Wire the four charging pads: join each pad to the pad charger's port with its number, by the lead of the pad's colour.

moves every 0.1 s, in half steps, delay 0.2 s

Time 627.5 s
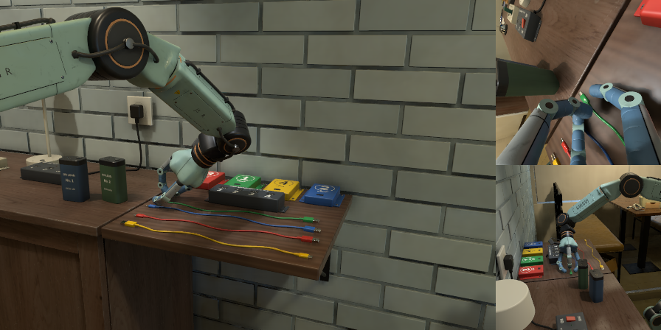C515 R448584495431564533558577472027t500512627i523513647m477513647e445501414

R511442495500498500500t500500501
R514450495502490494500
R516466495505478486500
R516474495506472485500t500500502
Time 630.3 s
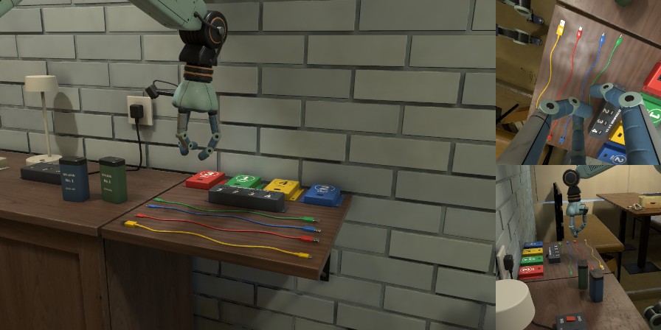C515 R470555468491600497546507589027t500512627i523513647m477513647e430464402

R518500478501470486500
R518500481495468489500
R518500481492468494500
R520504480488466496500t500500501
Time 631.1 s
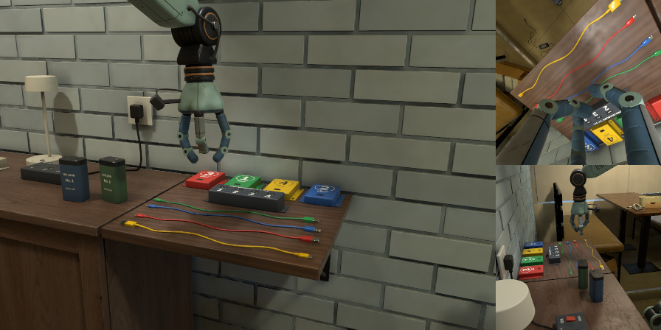C515 R479555459507599490498510599028t500512627i523513647m477513647e428460399

R521506478489466495500
R521506478489468495500t500499502
R522508476487466493500t500500501
R522508476487466493500t500501498
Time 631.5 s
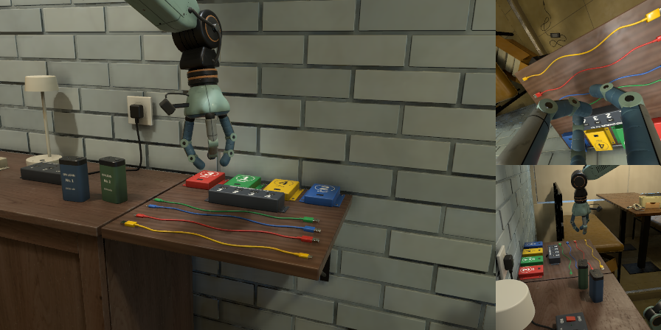C515 R484557454514598484474519595027t500511629i523513647m477513647e429460399

R522510476489468495500t500501497
R522512479489468495500
R522512479489466495500
R524512478489466495500t500500499
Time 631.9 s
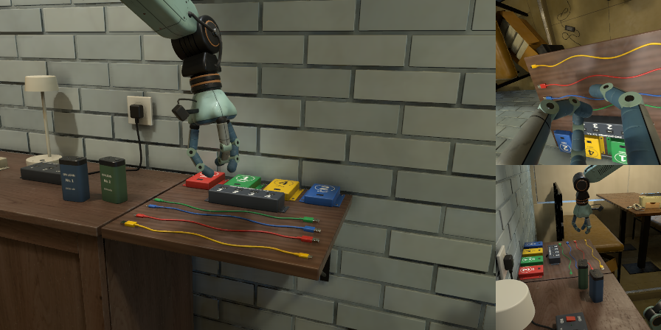C515 R489559448522596481452528583027t500512627i523513647m477513647e429460398

R522514476489468495500
R524514478489468495500
R524514478489466495500
R522514476489466495500t500500501
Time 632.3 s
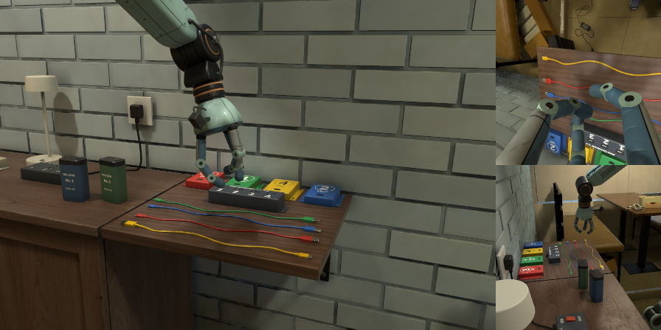C515 R495562443531593480434536565028t500512626i523513647m477513647e429459397

R523516475490468493500
R524516478490470493500t500500501
R521514481491474496500t500500501
R516512485492480497500t500499502
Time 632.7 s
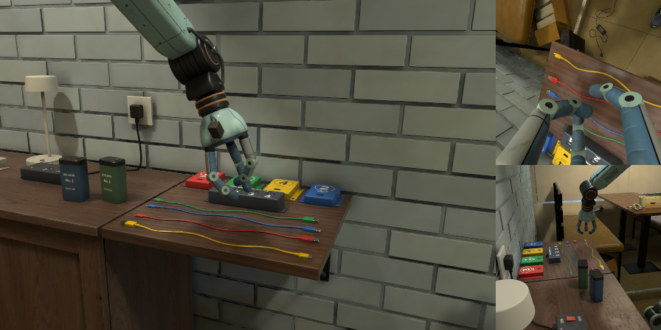C515 R500565438540590481422544544028t500512627i523513647m477513647e430458396

R511508488495486496500
R506504495498492499500t500499502
Rt500500501
R500500500t500501498
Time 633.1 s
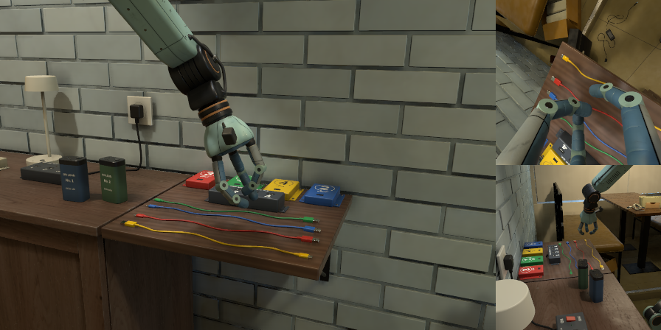C515 R503567436543588483418547533027t500511629i523513647m477513647e431458395

Rt500501497
B501499500
B507495500
Rt500500499 B519488500
B532480500
B542474500
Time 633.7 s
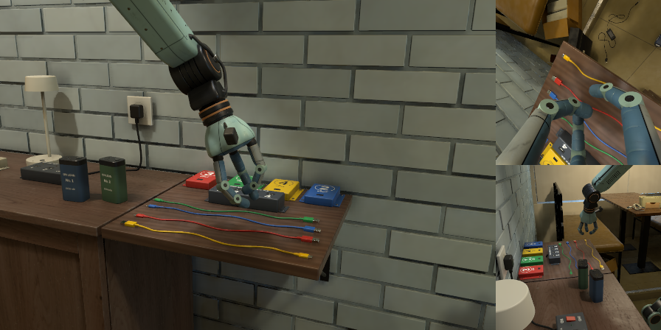C515 R504566437544588483418547533028t500512627i523513647m477513647e434458398

Rt500500501 B547471500
B546471500
B541475500
Rt500500501 B532481500
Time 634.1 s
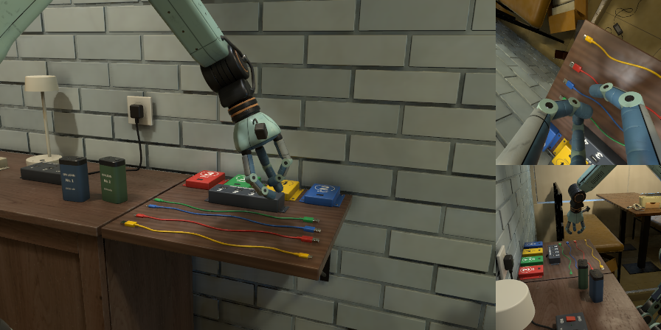C515 R520567453543589483418547533028t500512627i523513647m477513647e450458414

B520488500
Rt500499502
hold
Rt500499502
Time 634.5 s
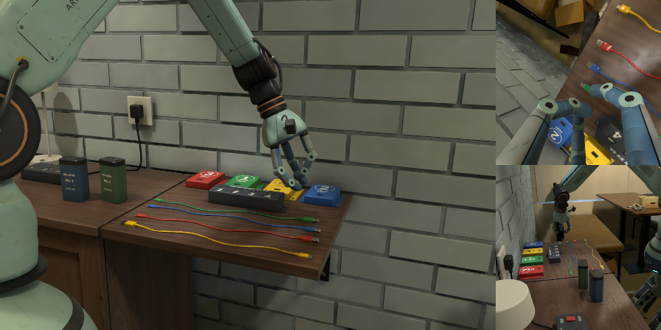C515 R531567463543589483418546533028t500512628i523513647m477513647e458458422

hold
Rt500501498
Rt500501497
hold
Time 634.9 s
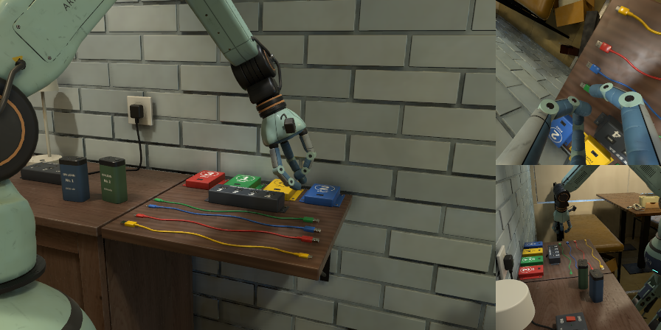C515 R530567462543589483418547533027t500511630i523513647m477513647e458458422

hold
Rt500500499
hold
R500502500
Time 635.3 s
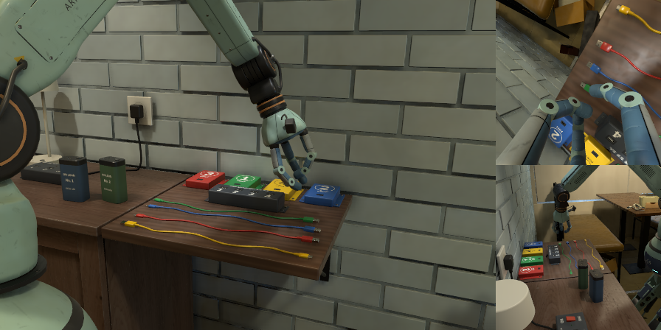C515 R530567462543589483418547533028t500512627i523513647m477513647e458458422

R500512503
R503526507500498500500t500500501
R505538511
R505546511500498500500
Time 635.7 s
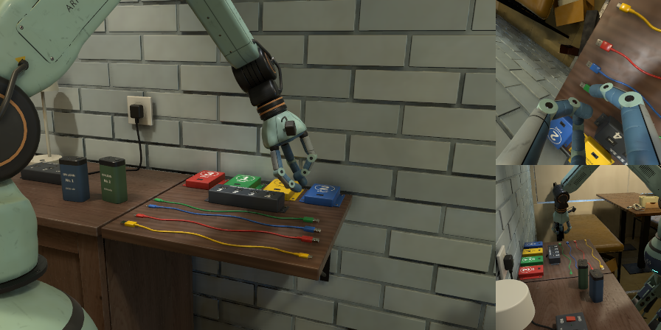C515 R530570463543589483418547532028t500512626i523513647m477513647e459459423

R504546508500496500500t500500501
R505544506t500499502
R509540501501498498500
R511534498t500499502
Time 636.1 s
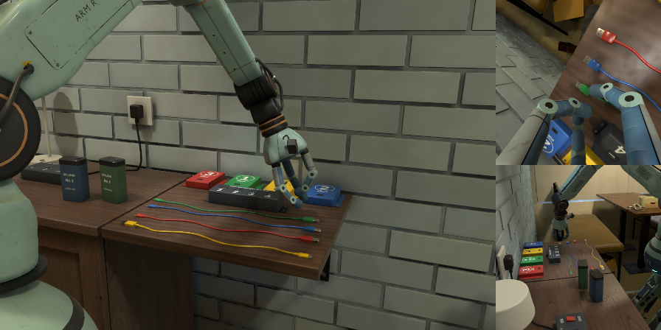C515 R531580465544589484417547531027t500512628i523513647m477513647e462465427

R511524498t500500501
R510516497t500501498
Rt500501497
hold
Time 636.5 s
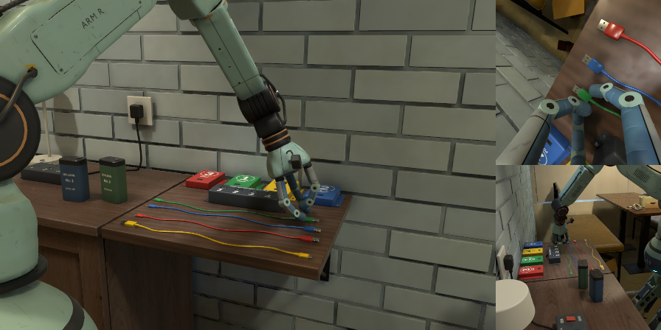C515 R534586464544588484417547530027t500512630i523513647m477513647e465469429

R500500500
Rt500500499
Ri495497500m505497500
hold
Rm504498500
Rt500500501
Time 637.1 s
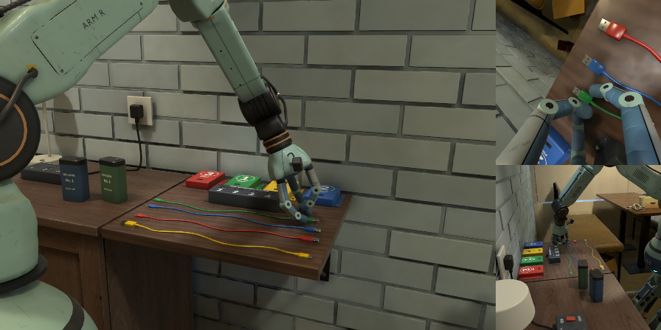C515 R534586464544588484417547530025t500512626i521512647m479512647e465469429

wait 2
Rt500499501
Rt500499502
hold
Rt500500502
hold
Rt500501498
